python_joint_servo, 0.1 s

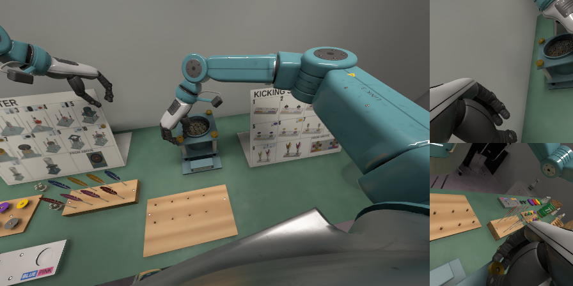R joints 98 23 -94 84 118 -61 -54, 482 -11 158, 0 -1 -100, -28 96 -1, 17, tips 14 29 124, 22 61 125, 4 61 126. L joints 83 29 -45 68 77 -84 -24, 634 189 253, 0 0 -100, -59 80 0, 19, tips 15 -30 125, 21 -64 126, 4 -64 125. Torso joints 268. Base. Head -19 53. Camera 154 -24 535, 57 -20 -80, -33 -95 0
right.servo_j([1.703, 0.407, -1.637, 1.466, 2.059, -1.073, -0.950])
right.gripper.move(0.017)
right.move_thumb(0.014, 0.029, 0.124)
right.move_index(0.022, 0.061, 0.125)
right.move_middle(0.004, 0.061, 0.126)
left.servo_j([1.456, 0.513, -0.781, 1.192, 1.339, -1.465, -0.427])
left.gripper.move(0.019)
left.move_thumb(0.015, -0.030, 0.125)
left.move_index(0.021, -0.064, 0.126)
left.move_middle(0.004, -0.064, 0.125)
torso.move(0.268)
base.move(0.000, 0.000, 0.000)
head.move(-0.331, 0.921)

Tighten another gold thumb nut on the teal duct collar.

right.servo_j([1.762, 0.475, -1.723, 1.620, 1.946, -0.874, -0.616])
right.gripper.move(0.002)
right.move_thumb(0.016, 0.043, 0.120)
right.move_index(0.021, 0.053, 0.122)
right.move_middle(0.004, 0.054, 0.123)
left.servo_j([1.455, 0.513, -0.781, 1.194, 1.338, -1.464, -0.425])
left.move_index(0.021, -0.065, 0.126)
base.move(0.000, 0.000, -0.001)
head.move(-0.329, 0.921)
